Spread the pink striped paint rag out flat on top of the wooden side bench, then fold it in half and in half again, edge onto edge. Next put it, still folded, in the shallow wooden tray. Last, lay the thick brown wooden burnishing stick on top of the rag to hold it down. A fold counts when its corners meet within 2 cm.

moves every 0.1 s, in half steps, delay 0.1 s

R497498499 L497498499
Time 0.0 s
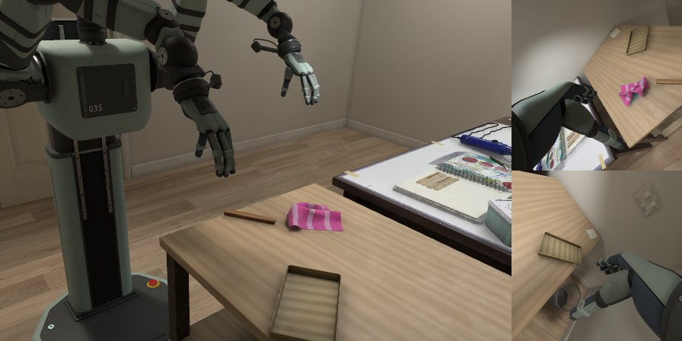C523 R485572427500600499565499424081t513490603i518589604m503590605r489590602e403499455 L531563528500600500436500577081t513510603i518411604m503410605r489410602e466488526

R496502500502500496500t500503501i500497501m500496500r500496500 L502508492t500497501i500503501m500504500r500504500
R495506503508498491500t500507501i500493501m500493500r500493500 L509526476500498500500t500493501i500507501m500507500r500507500
R495512503514496485500t500510501i500490501m500490500r500490500 L520544458500494500500t500490501i500510501m500510500r500510500
R495516503521494481500t500511500i500490500m500489500r500490500 L527558443500494500500t500489500i500510500m500511500r500510500
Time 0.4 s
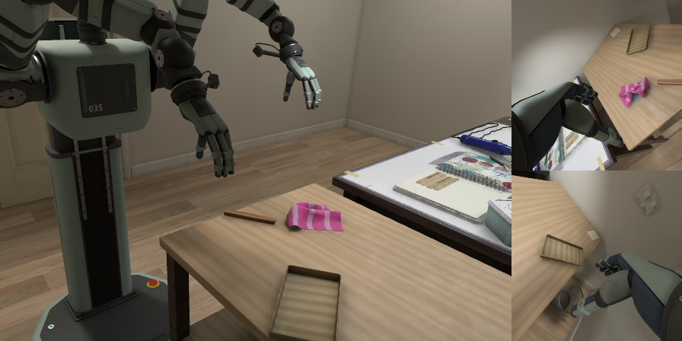C523 R485572428504600503565499424077t513494605i518583606m503584605r490584602e402499453 L532567525500600500435500576077t513505605i518417606m503416605r490415602e467489524

R495518503524494477500t500511500i500490500m500489500r500489500 L532568435499494498500t500489500i500510500m500511500r500511500
R495518503523492475500t500511500i500490500m500489500r500489500 L534572434499492498500t500489500i500510500m500511500r500511500
R494520506524492477500t500503500i500494500r500493500 L533570437499492498500t500489500i500511500m500511500r500511500
R495518507525494476500t500513499i500494500m500497500r500495500 L532570435499492498500i500503500m500502500r500505500
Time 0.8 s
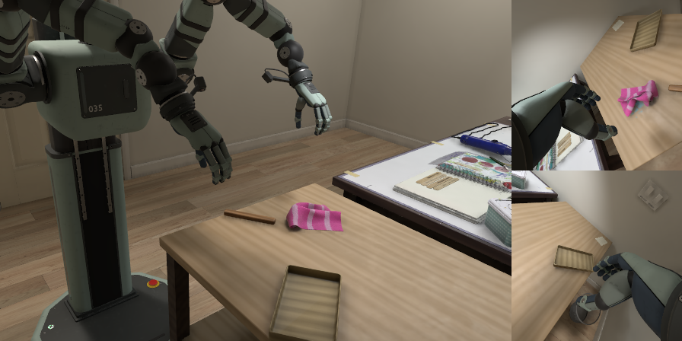C523 R485576428518597517569500427054t513506605i518572606m503572605r490573602e394502441 L539580513500600500432500573053t513494605i518428606m503428605r490427602e474497516

R495518507524494474500t500501500i500499500m500499500r500499500 L534572434499494498500t501478496i500510499m500505499r500504500e526562450
R494520506523494475500t500503500i500497500m500496500r500497500 L534572434500494500500t499500500i500502500m500502500
R494520506524494477500t501509499i500493499m500496499 L532572435500492500500t500497500i500504500m500503500r500502500
R495520507525494476500t502526494i500485497m500492498 L532570440499492498500t500508501i500498500
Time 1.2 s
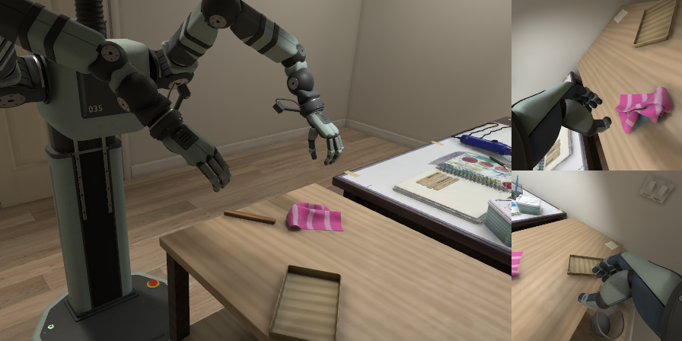C523 R485581431535586537573500431042t513512604i518567606m503567605r490568602e386509430 L548597497499600500428499569032t513480604i518437605m503435605r490434602e480509506

R496522509525494476500t500502500i500498500m500499500 L527560454
R496524509525494476500t499491501i500505501 L520548470t500504500
R496526514527494475500 L513540479
R496526514528496477500 L512538481
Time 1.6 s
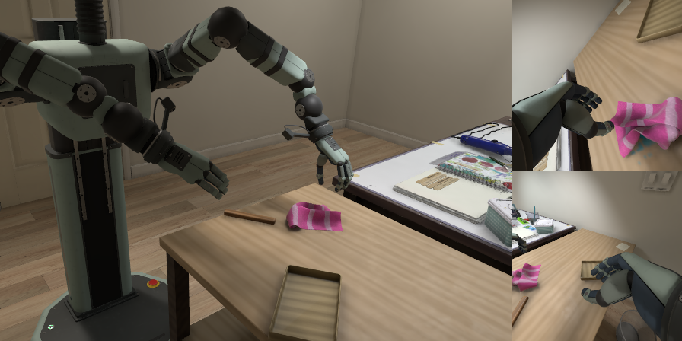C523 R485585433546571554576500435034t513518604i518563605m503565605r490566602e380520420 L553610488500600500426500567038t513485604i518436605m503435605r490435602e485519502

R496526514528496477500 L513538483
R498526513528496477500 L514540485
R499526514526496478500 L514538485
R499524514525496479500 L513536486
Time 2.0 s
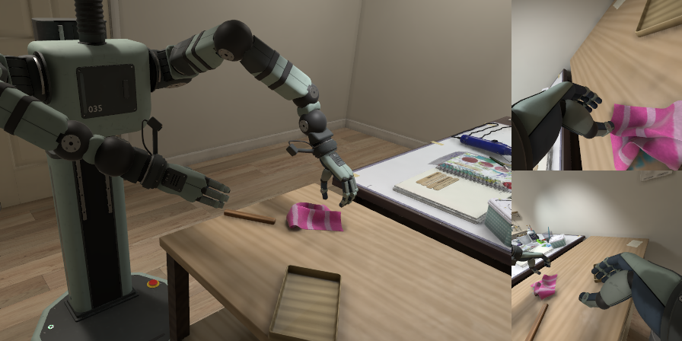C523 R485591436554550568578501437039t512513604i518565605m503565605r490566602e377534414 L556619484500600500426500567038t513486604i518435605m503435605r490435602e488526501

R497518511518496483500 L508524491
L501510497
L498500501
hold
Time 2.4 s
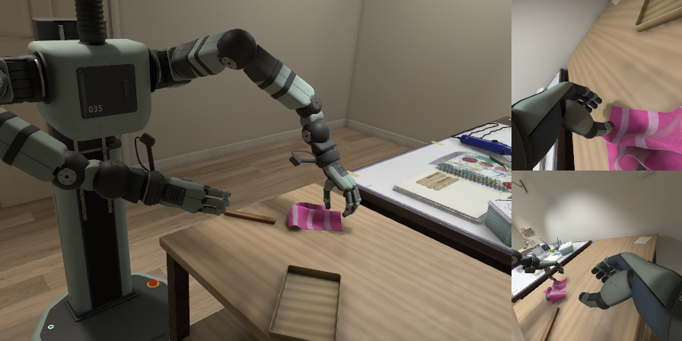C523 R485593438557537573579500439039t512513604i518565605m503565605r490566602e376544412 L558623482500600500426500567038t513486604i518435605m503435605r490435602e490531500

hold
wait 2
R498498504 L497496502
hold
hold
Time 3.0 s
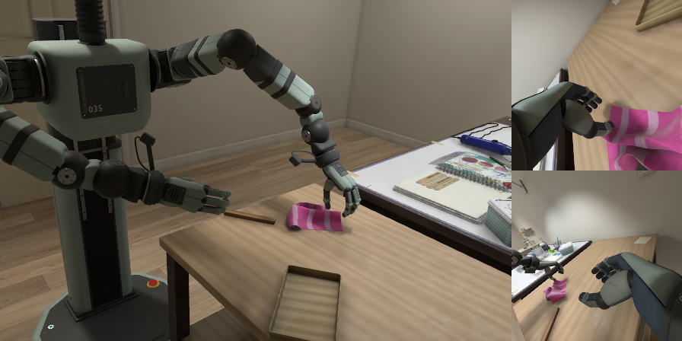C523 R485593438557538573579500439039t512513604i518565605m503565605r490566602e376544412 L558623482500600500426500567038t513486604i518435605m503435605r490435602e490531500

hold
hold
R498498501 L498504501
L500508500
L500510500
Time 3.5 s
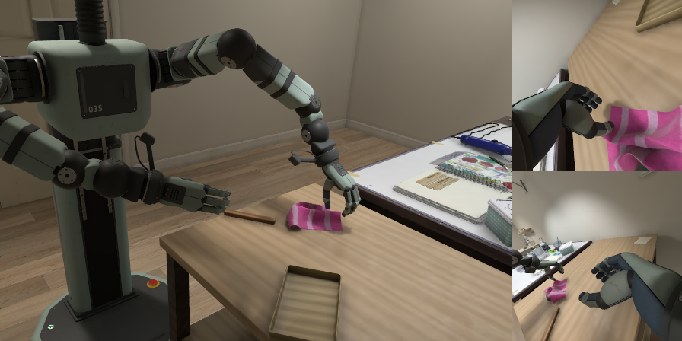C523 R485593438557538573579500439039t512513604i518565605m503565605r490566602e376544412 L558623482500600500426500567038t513486604i518435605m503435605r490435602e490531500

L500510500
L498510501
L498510501
L500510500
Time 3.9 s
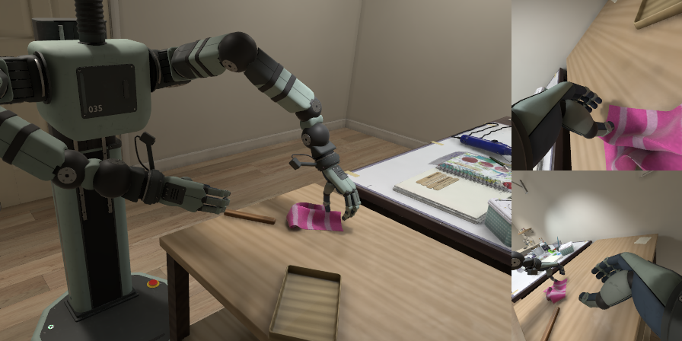C523 R485593438557538573579500439039t512513604i518565605m503565605r490566602e376544412 L558626482500600500426500567038t513486604i518435605m503435605r490435602e491533500

L500510500
L500510500
L498510501
L498510501
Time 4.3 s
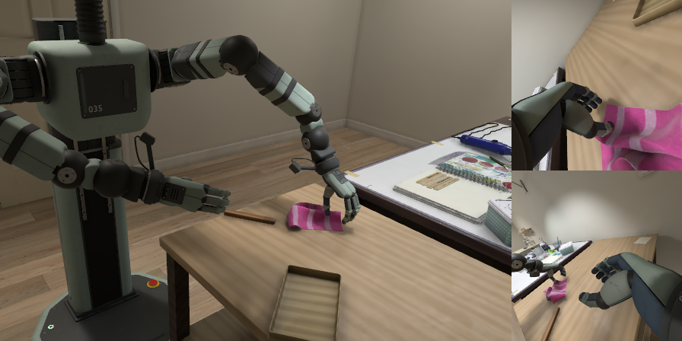C523 R485593438557538573579500439039t512513604i518565605m503565605r490566602e376544412 L559628482500600500426500567038t513486604i518435605m503435605r490435602e492534500

L498510501
L498510501
L498510501
L498510501
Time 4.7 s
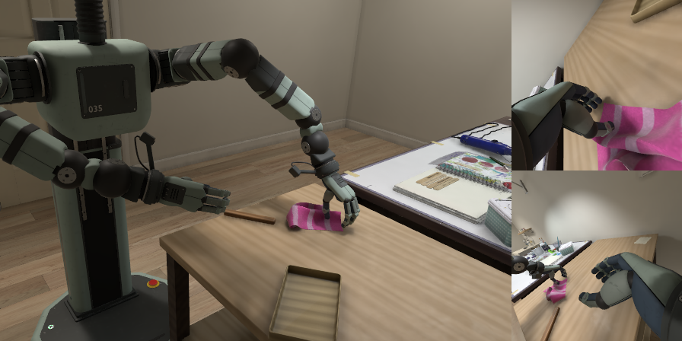C523 R485593438557538573579500439039t512513604i518565605m503565605r490566602e376544412 L559630482500600500426500567038t513486604i518435605m503435605r490435602e492536500

L498510501
L498510501e500516496
L498510501
L498510501500500500500
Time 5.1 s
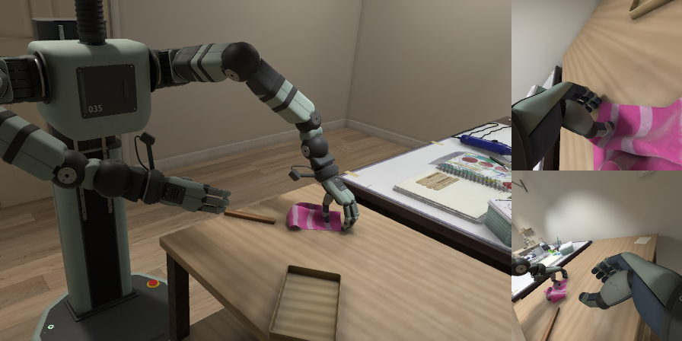C523 R485593438557538573579500439039t512513604i518565605m503565605r490566602e376544412 L559633482500600500426500567038t513486604i518435605m503435605r490435602e493538500

L498498501
hold
hold
hold
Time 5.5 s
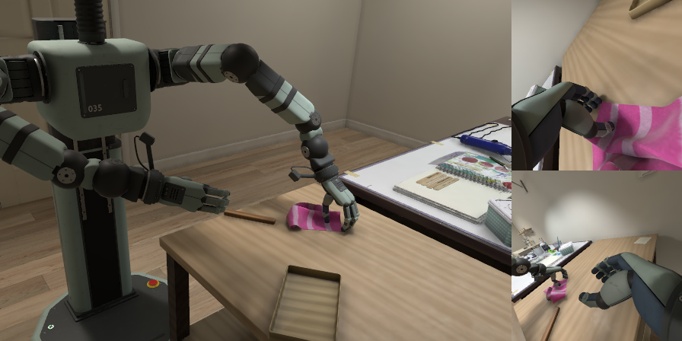C523 R485593438557538573579499439039t512513604i518565605m503565605r490566602e376544412 L559633482500600500426500567038t513486604i518435605m503435605r490435602e493539500

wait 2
Lt500498500i500502500m500502500r500502500
L498502504t500495500i500504500m500505500r500505500
L498506504i500505500r500505500
L497508502t500496500m500505500r500505500
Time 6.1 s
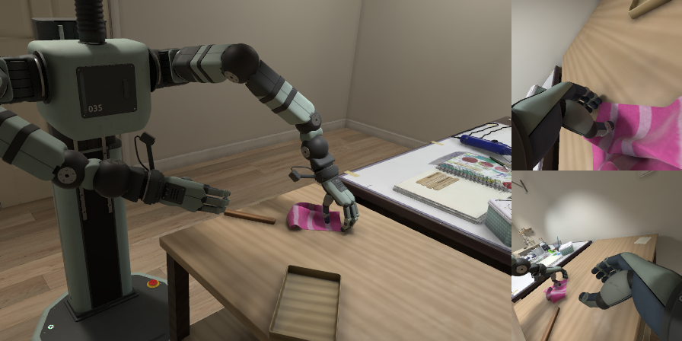C523 R485593438557538573579500439039t512513604i518565605m503565605r490566602e376544412 L559633482500600500426500567035t513485604i518437605m503437605r490437602e493539500

L498508501t500496500i500504500m500505500r500505500
Li500504500m500505500r500505500
Lt500496500i500504500m500505500r500505500
L498510504t500495500i500505500m500505500r500505500
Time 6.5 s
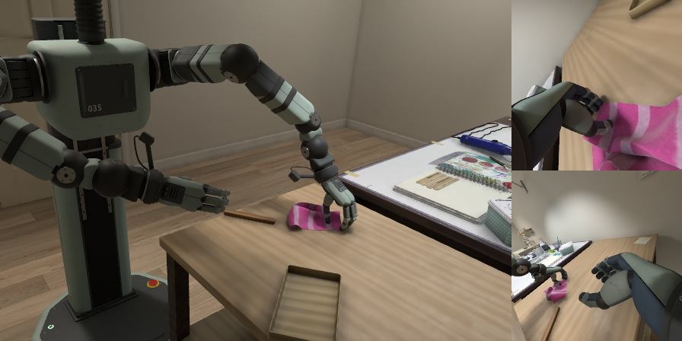C523 R485593438557538573579499439039t512513604i518565605m503565605r490566602e376544412 L559633482500600500426500567028t512482604i517441605m504444605r490443602e493539500

Lm500505500r500505500
L498508504t500495500i500505500m500505500r500505500
Lt500494500i500505500m500505500r500505500
Lt500494500i500505500m500505500r500505500
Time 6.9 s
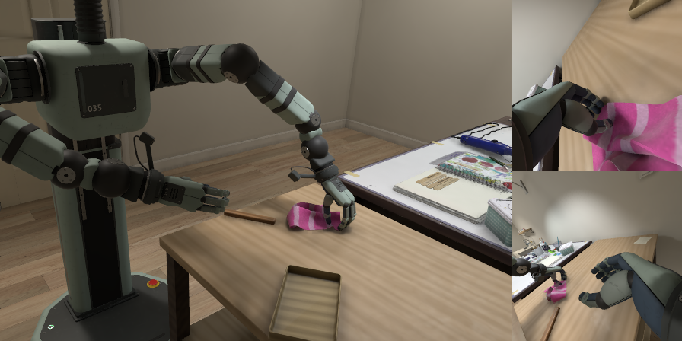C523 R485593438557537573579499439039t512513604i518565605m503565605r490566602e376544412 L559633482500600500426500567020t512480605i517446605m504449605r490449602e493539500

Lt500494500i500505500m500505500r500505500
Lt500493500i500505500m500505500r500505500
Lt500492500i500505500m500506500r500506500
L498508501t500496500i500505500m500506500r500506500
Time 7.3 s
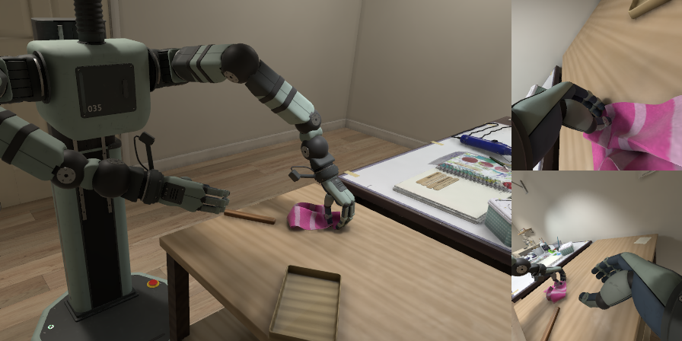C523 R485593438557537573579499439039t512513604i518565605m503565605r490566602e376544412 L559633482500600500426500567011t512476605i517451605m503455606r490455602e493539500

Lt500498499i500506500m500506499
L498508501i500506499
Li500506499m500503499
Lt501491498i500502499m500502499
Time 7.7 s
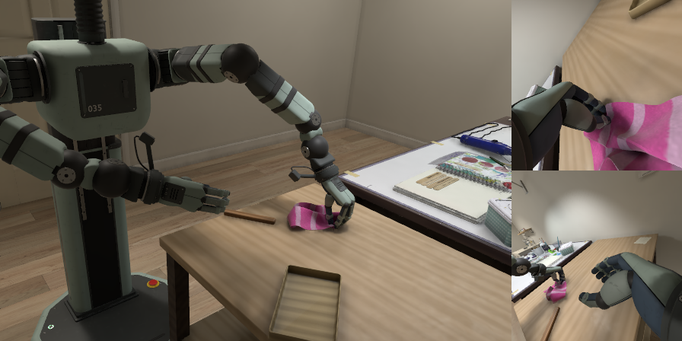C523 R485593438557538573579500439039t512513604i518565605m503565605r490566602e376544412 L559633482500600500426500567004t512475605i518458605m503460606r490461603e493539500

Lt501484496i499504498m501504498r500501500
Lt502477492i499507496m501506496
Lt502479493i499507497m501506497
hold
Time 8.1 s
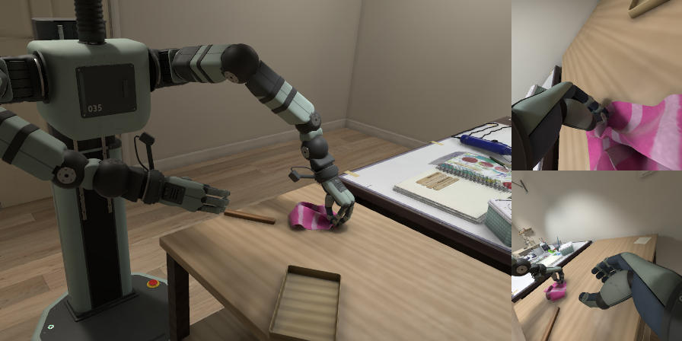C523 R485593438557538573579500439039t512513604i518565605m503565605r490566602e376544412 L559633482500600500426500567000t513469604i517463604m504462605r490462603e493539500

Lt503482493
Lt502481492i501509496
Lt502481492
hold
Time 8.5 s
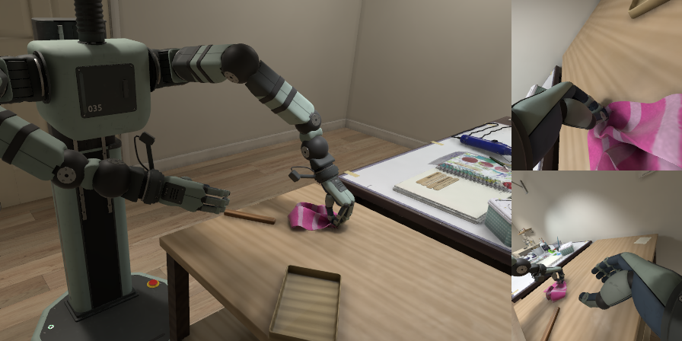C523 R485593438557538573579499439039t512513604i518565605m503565605r490566602e376544412 L559633482500600500426500567000t513467604i517461604m506463605r490462602e493539500

hold
Lt502481492
hold
R501500502502500499500 L497490502
R501502502503500498500 L494468501
R500504504505500497500 L492438502500502500500
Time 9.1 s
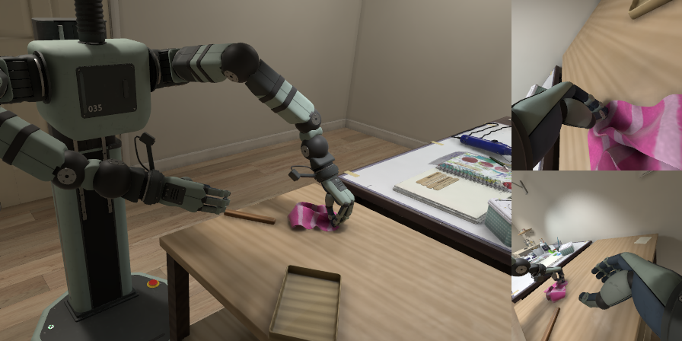C523 R485593438557537574579500439039t512513604i518565605m503565605r490566602e376544412 L559632482500600500425500567000t513465603i519460605m505464604r490462603e493538500

R500504504506500494500 L489414502500504500500i497511495
R500504504508500493500 L487400501500504500500
R503506505508500493500 L487398501500504500500
R505508504508500493500 L487396501500504500500t501487494i496506497m498499498r500496500
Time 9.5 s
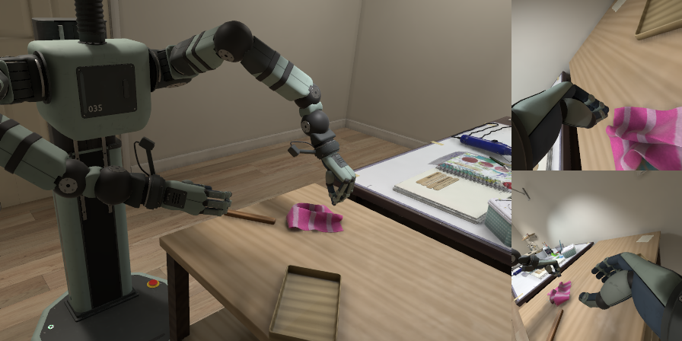C523 R486594439558531575579500439039t512513604i518565605m503565605r490566602e377547412 L557614482500600500427500568000t513464603i521462604m506464605r490462602e488527500

R506508506508500493500 L487398501500504500500e468446509
R504506507509502495500 L480400498501504502500t501486494i496507497m499500498e465450507
R505508509509502495500 L469404495501504502500t502489495i498509496m500501499
R507508508509502492500 L456408488500506500500t501499499i500504498m500499501
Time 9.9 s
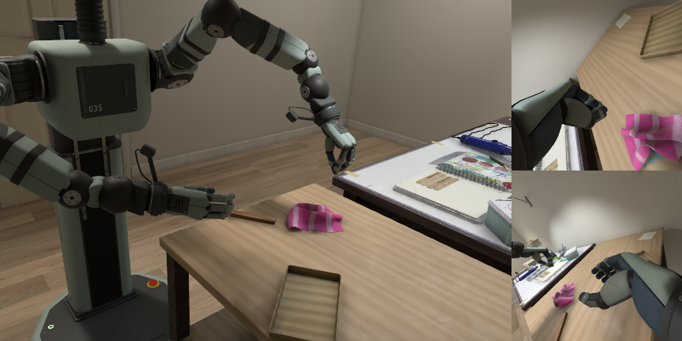C523 R487596440560524577579500439039t512513604i518565605m503565605r490566602e378552412 L553593482500600500429500570000t512463603i517457606m504461603r490458602e481514502

R509512511511502491500 L443416482500506500500t500502500i501502499m499498501
R511510512513502490500 L432428475500506500500e435450512
R511510512510502490500 L425438470500506500500e433442527
R510510513510504490500 L423444471500506500500i500502500e436444537
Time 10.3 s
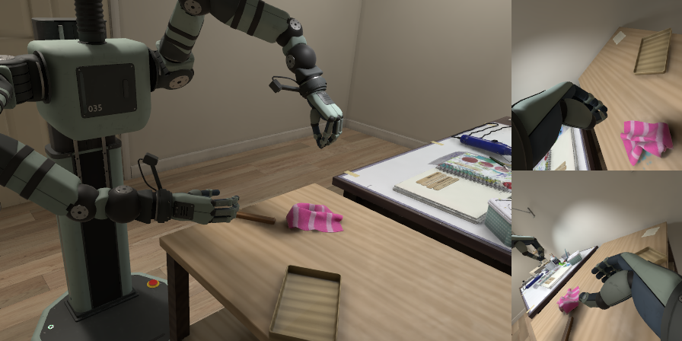C523 R490598442562514578578500438039t512513604i518565605m503565605r490566602e381559413 L541576477500600500432500573000t512465603i518458605m503460604r490458603e467502504

R510510513509504492500 L424448472500506500500e441450541
R509508511508502493500 L433458476e453462539
R509506508506502494500 L451470482501502502500e467474531
R506504506 L472482491501502502500m501500500e487486517
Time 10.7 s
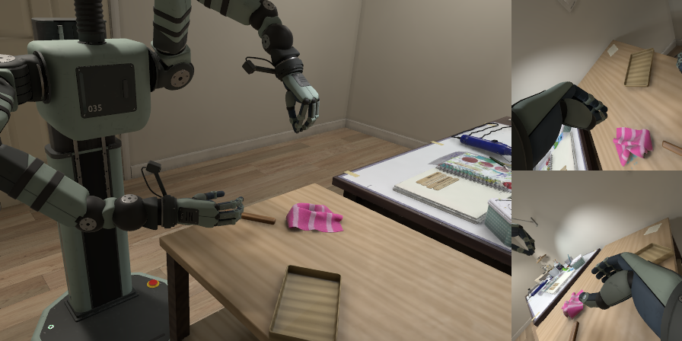C523 R492600444564505577577500436039t512513604i518565605m503565605r490566602e384565414 L526567471501600500434500576000t512466603i518458605m503460604r490458603e454491512

L489492497
hold
hold
L501502502
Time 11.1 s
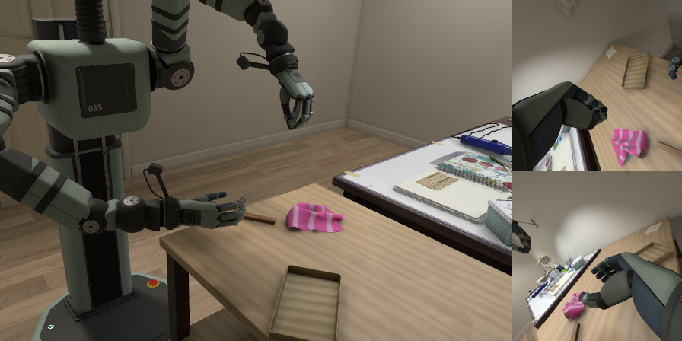C523 R493600444564504577577500436039t512513604i518565605m503565605r490566602e384567415 L524565470500600501435499576000t512466603i518458605m504459604r490458603e451489515

L513520506498496501500t501501500i500499500m500498500r500497500
L528544512497490499500t500509501i501491501m499490501r499489501e539508500
L542568517499484498500t500516502i500483501m499483501r500482500e556518493
L550582519500482500500t500516501i499481499m500482500e561532478
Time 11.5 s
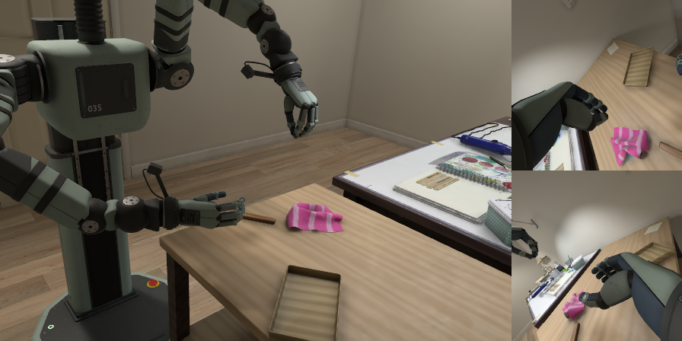C523 R493600444564504577577500436039t512513604i518565605m503565605r490566602e384567415 L528572472500600500431500573004t512470604i519454606m503454605r489452603e455490515

R499498503502500499500 L556590521500480500500i499487499m500487500
L557590522499480498500r500494499
L557592522499480498500m500497500
L556590521499480498500
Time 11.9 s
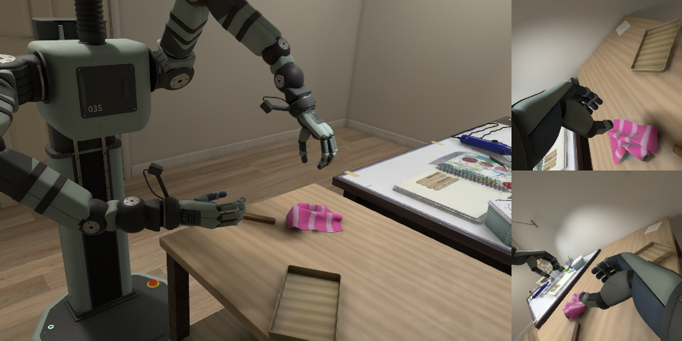C523 R493600444564503577577500436039t512513604i518565605m503565605r490566602e384567415 L540591476500600500422500562033t512483604i518438605m503438605r489439602e469498510

L554592522500480500500r500499500
L550592519500482500500
L542590517499488498500
L534584515499494498500
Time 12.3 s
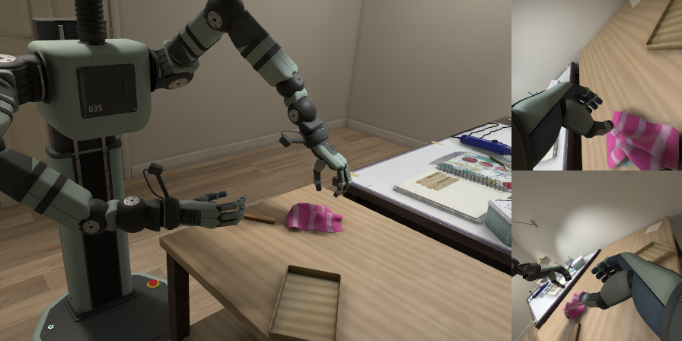C523 R493600444564503577577500436039t512513604i518565605m503565605r490566602e384567415 L552611480499600500414500551034t512484604i518438605m503437605r489437602e482511506

L523568512
L514552508
L505526504
L498508501
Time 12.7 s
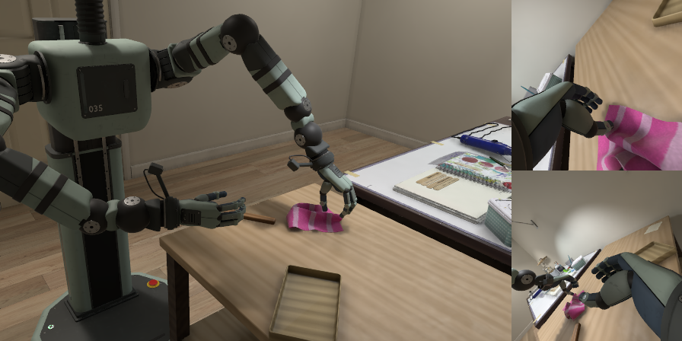C523 R493600444564503577577500436039t512513604i518565605m503565605r490566602e384567415 L556624481500600499413500550034t512484604i518438605m503437605r489437602e491523505

hold
hold
R498500501 L497514502
L497528502
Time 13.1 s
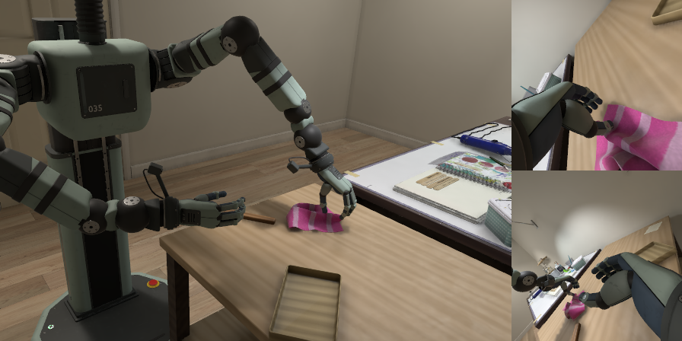C523 R493600444564503577577500436039t512513604i518565605m503565605r490566602e384567415 L556625481500600499413500550034t512484604i518438605m503437605r489437602e492524505

L497534502
L497526499
L496520500
L498514501
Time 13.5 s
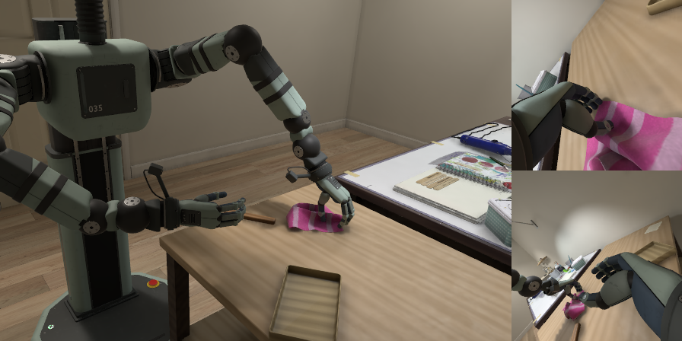C523 R493600444564503577577500436039t512513604i518565605m503565605r490566602e384567415 L556631481500600499413500550034t512484604i518438605m503437605r489437602e493529504

L498508501
hold
Li500499500
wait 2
L498502501m500499501
L498504501
Lt501500501
L497506502
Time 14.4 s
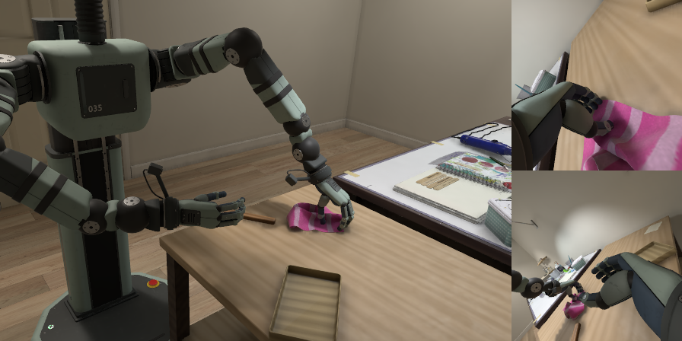C523 R493600444564503577577500436039t512513604i518565605m503565605r490566602e384567415 L556633481500600499413501550034t512484604i518438605m503438605r489437602e494530504

Lm500498501
Lt501500500
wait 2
Lt501495500i500503500m500503500r500503500
Li500504500m500505500r500505500
Lt500494500i500504500
L498508501t500494500i500504500m500505500r500504500
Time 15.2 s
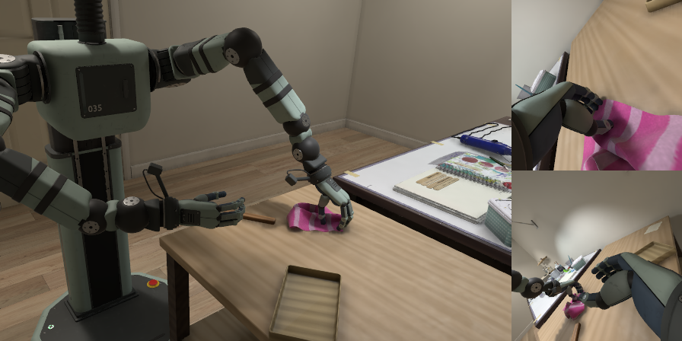C523 R493600444564503577577500436039t512513604i518565605m503565605r490566602e384567415 L556633481500600499413501550029t512482605i518440605m503441605r489440602e494530504

Lt500494499i500504500m500505500r500504500
Lt500494499i500504500m500505500r500504500
Lt501494499i500504500m500505500r500504500
Li500504500m500504500r500504500
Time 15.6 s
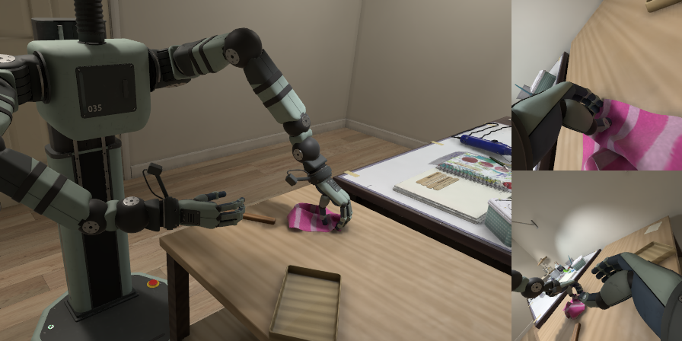C523 R493600444564503577577500436039t512513604i518565605m503565605r490566602e384567415 L556633481500600499413501550019t512478604i518445605m503447605r489445602e494531504

Lt500496500i500504500m500504500r500504500
Li500504500m500504500r500504500
Lt500497500i500504500m500504500r500505500
Lt500496500i500505500m500504500r500505500
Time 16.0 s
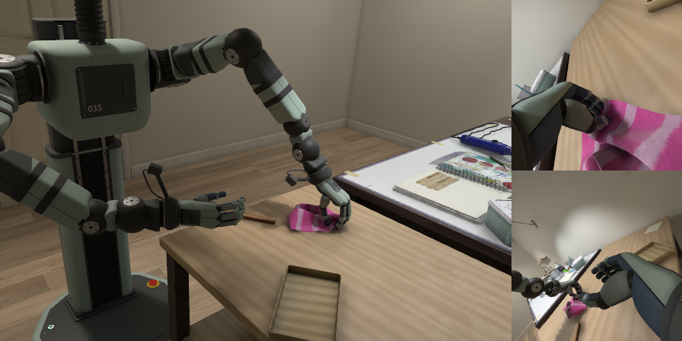C523 R493600444564503577577500436039t512513604i518565605m503565605r490566602e384567415 L556633481500600499413501550011t512474604i518449605m503452605r489450602e494531504

Lt500496500i500505500m500504500r500505500
Lt500496500i500505500m500504500r500505500
Lt500495500i500505500m500504500r500505500
Lt500495500i500505500m500504500r500505500
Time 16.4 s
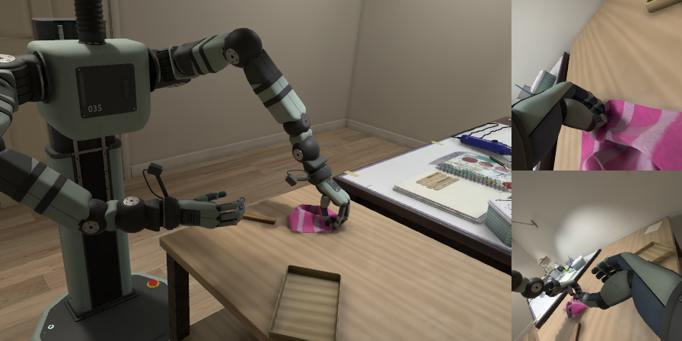C523 R493600444564503577577500436039t512513604i518565605m503565605r490566602e384567415 L556633481500600499413501550003t512471604i518455605m503456605r489456602e494531504

Lt500495500i500505499m500504500r500505500
Lt500494499i500505498m500504500
Lt501493498m500501500
Lt502485495i499508497m500503498
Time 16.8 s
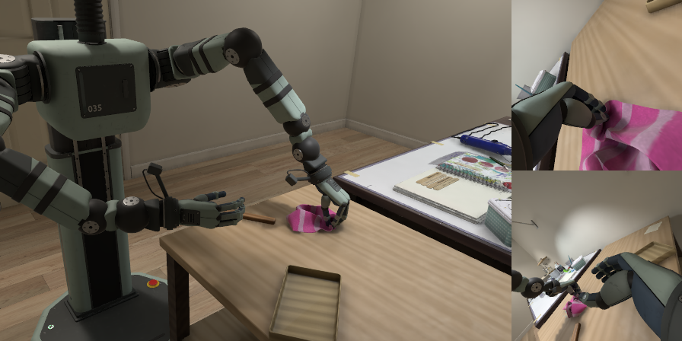C523 R493600444564503577577500436039t512513604i518565605m503565605r490566602e384567415 L556633481500600499413501550000t512469605i518458605m503460605r489461602e494531504

Lt503478491i498512495m501505497
Lt503477491i498513495
hold
hold
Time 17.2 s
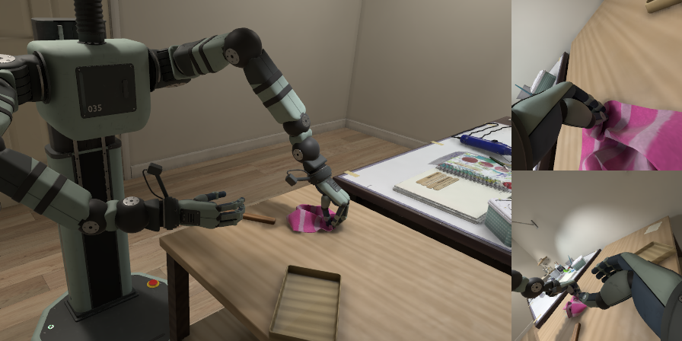C523 R493600444564503577577500436039t512513604i518565605m503565605r490566602e384567415 L556633481500600499413501550000t511469605i516458605m504460605r489462602e494531504

Li500513494m500506497
L499494503t503478491i500512495m500505497r500499500
L498474504t502492496i501499499m499494500r499491502
L489454502500498500500t501513500i502481502m499478502r499474502
L462440501502494499500t502524500i502470501m500470501r500469500
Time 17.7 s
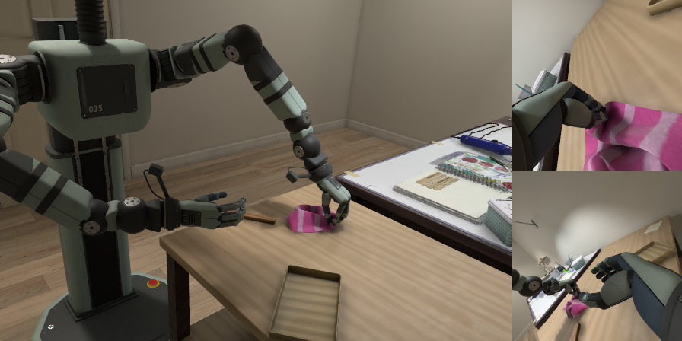C523 R493600444564503577577500436039t512513604i518565605m503565605r490566602e384567415 L556631481500600499413500550000t511468605i515457606m504459605r489459603e493529504

L434440501502488499500t501526501i501476500m500477500r501480499
L413458502502484499500i500486498m500487498r502491498
L411480503503484501500t500507499m500495499r501495499
L428492503501488502500
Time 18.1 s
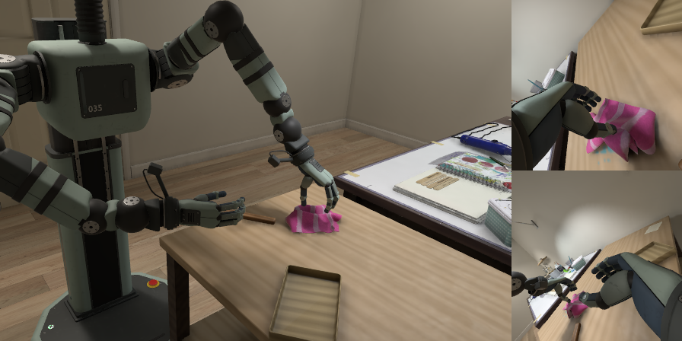C523 R493600444564503577577500436039t512513604i518565605m503565605r490566602e384567415 L542620482500600500409500542050t513492605i518430606m503430605r490431603e482516502

L450496501500492500500
L476498502
L492498502
hold
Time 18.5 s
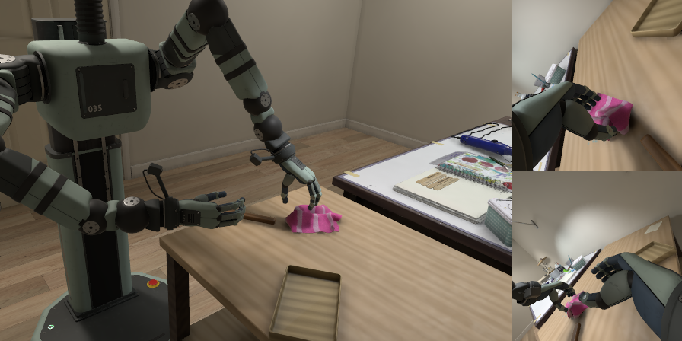C523 R493600444564503577577500436039t512513604i518565605m503565605r490566602e384567415 L533619482501600501407500537053t513494604i517428605m503428605r490428602e474513498

hold
L495510499500514500500t500502500i500498500m500498500r500498500
L488522495498530501500t500504500i500496500m500495500r500495500
L487528498498534501500i500496500
L490528499498528501500
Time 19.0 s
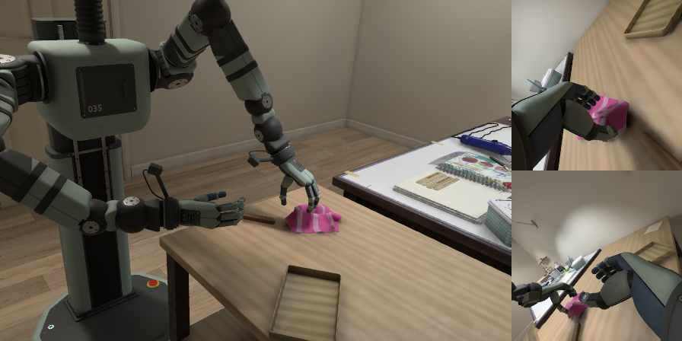C523 R493600444564503577577500436039t512513604i518565605m503565605r490566602e384567415 L532621481500600501410500543055t513495604i517427605m503427605r490427602e476514499

L493532500500516500500
L497534499500506500500
L498534501
L498532501
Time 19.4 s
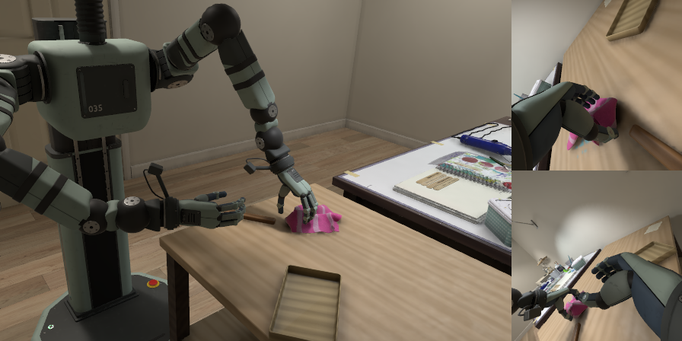C523 R493600444564503577577500436039t512513604i518565605m503565605r490566602e384567415 L531629481500600500419500558061t513497604i517424605m503423605r490423602e481519499

L498520501
hold
hold
hold
Lt500496500i500503500m500503500r500502500
